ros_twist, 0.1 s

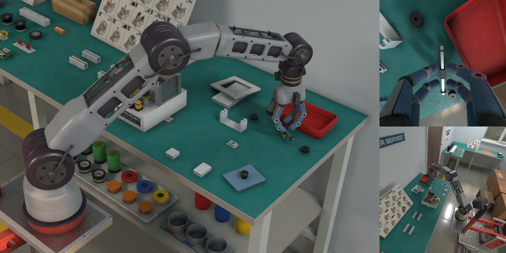R 914 -357 47, 0 0 -100, 86 -51 0, 13, tips 18 -15 145, 18 14 145, -18 14 145, -18 -14 145. Base. Camera -389 -1053 1100, 62 51 -59, 64 -76 2

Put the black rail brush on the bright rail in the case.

twist: {linear: {x: 0.000, y: 0.000, z: -0.025}, angular: {x: 0.00, y: 0.00, z: 0.00}}
gripper: {position: 0.011}
thumb: {thumb_x: 0.000, thumb_y: 0.000, thumb_z: 0.000}
index: {index_x: 0.000, index_y: 0.000, index_z: 0.000}
middle: {middle_x: 0.000, middle_y: 0.000, middle_z: 0.000}
ring: {ring_x: 0.000, ring_y: 0.000, ring_z: 0.000}
cmd_vel: {linear: {x: 0.000, y: 0.000}, angular: {z: 0.00}}
